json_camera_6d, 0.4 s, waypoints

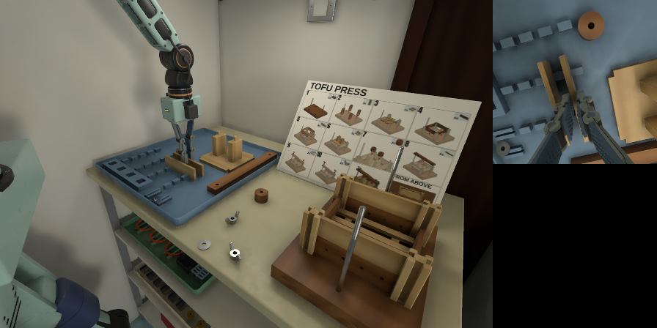R -184 -25 754, -2 89 46, 63 -35 70, 7. Base. Camera 382, 2 -89 -46
{"arm": {"position": [-0.184, -0.025, 0.754], "rotation": [-0.778, -0.304, 0.551, 0.629, -0.348, 0.696], "gripper": 0.007}, "base": [0.000, 0.000, 0.000]}

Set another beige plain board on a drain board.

{"arm": {"position": [-0.183, -0.069, 0.731], "rotation": [-0.778, -0.304, 0.551, 0.628, -0.348, 0.696], "gripper": 0.000}, "base": [0.000, 0.000, 0.000]}
